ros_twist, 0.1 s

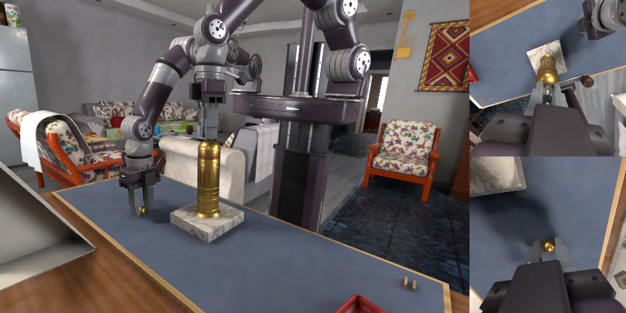R 554 -158 26, 0 0 -100, 100 5 0, 30. L 469 13 252, 0 0 -100, -51 -86 0, 21. Base. Camera 894 413 344, -78 -58 -25, -61 79 5

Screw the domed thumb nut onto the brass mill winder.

right_twist: {linear: {x: 0.003, y: 0.001, z: -0.003}, angular: {x: 0.00, y: 0.00, z: 0.00}}
right_gripper: {position: 0.019}
left_twist: {linear: {x: 0.000, y: 0.000, z: 0.000}, angular: {x: 0.00, y: 0.00, z: 0.00}}
left_gripper: {position: 0.035}
cmd_vel: {linear: {x: 0.000, y: 0.000}, angular: {z: 0.00}}
